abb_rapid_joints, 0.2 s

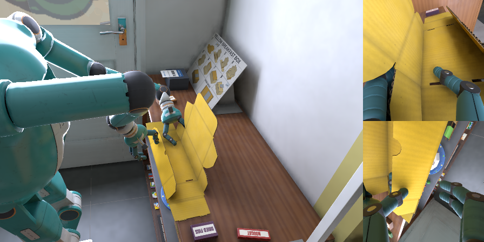R joints 103 19 -120 107 36 -50 -64, 414 45 794, 48 23 -85, -77 -36 -53, 58, tips 0 -37 145, 12 38 147, -12 38 146. L joints 43 29 -31 56 108 -59 -16, 550 87 784, 19 -87 -46, -95 -5 -30, 38, tips 0 27 145, 12 -29 147, -12 -27 147. Torso joints 486. Base. Camera 302 -723 1533, 23 76 -61, 97 -23 8
T_ROB_R: MoveAbsJ [102.6,19.4,-120.2,107.0,36.5,-49.6,-63.9], vmax, fine, tool0;
T_ROB_R: g_MoveTo 58.3;
T_ROB_R: Set_thumb [0.0,-37.3,145.5];
T_ROB_R: Set_index [11.5,38.2,146.8];
T_ROB_R: Set_middle [-11.5,38.0,146.5];
T_ROB_L: MoveAbsJ [43.0,29.4,-31.0,55.9,108.0,-59.3,-15.9], vmax, fine, tool0;
T_ROB_L: g_MoveTo 38.1;
T_ROB_L: Set_thumb [0.0,27.0,145.2];
T_ROB_L: Set_index [11.5,-28.9,146.7];
T_ROB_L: Set_middle [-11.5,-27.5,147.0];
Set_torso [486.0];
Set_base [0.0,0.0,0.0];

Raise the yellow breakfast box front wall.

T_ROB_R: MoveAbsJ [104.4,19.0,-120.8,103.1,43.2,-44.7,-68.5], vmax, fine, tool0;
T_ROB_R: g_MoveTo 67.0;
T_ROB_R: Set_thumb [0.0,-45.6,146.1];
T_ROB_R: Set_index [11.5,38.8,146.8];
T_ROB_R: Set_middle [-11.5,38.2,146.5];
T_ROB_L: MoveAbsJ [42.5,28.8,-31.3,55.3,106.9,-57.9,-17.4], vmax, fine, tool0;
T_ROB_L: g_MoveTo 45.8;
T_ROB_L: Set_thumb [0.0,37.2,147.5];
T_ROB_L: Set_index [11.5,-23.3,145.6];
T_ROB_L: Set_middle [-11.5,-27.2,147.1];
Set_torso [484.7];
Set_base [-0.1,0.0,0.0];
